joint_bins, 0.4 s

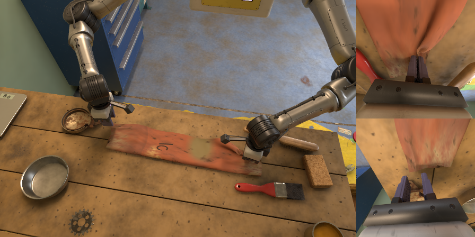R joints 47 56 -59 95 67 -85 -65, 508 -378 63, 0 0 -100, 99 14 0, 28. L joints 65 31 -90 86 69 -76 -42, 539 148 15, 0 0 -100, -99 17 0, 3. Torso joints 361. Camera 943 -26 802, -55 -11 -83, -19 98 -1

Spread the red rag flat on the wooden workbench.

128 128 128 128 128 128 128 76 128 128 128 128 128 129 128 75 128
